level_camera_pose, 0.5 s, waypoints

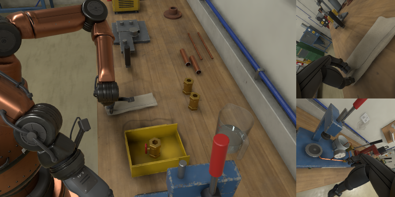R -96 550 259, 0 100 0, 80 0 -59, 81, tips 13 -10 103, 18 89 104, 3 90 105, -11 90 102. L -150 804 788, 0 100 -1, 27 0 -96, 20, tips 12 -23 105, 20 -55 105, 5 -56 105, -8 -34 55. Camera 827, 1 69 73, 100 -1 0
R476638315500600500580500441081t500500500i500500500m500500500r500500500 L462701447500600499527500404020t500500500i500500500m500500500r500500500

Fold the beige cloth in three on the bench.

L464691445500600499527499404033t500512500i500489500m500489500
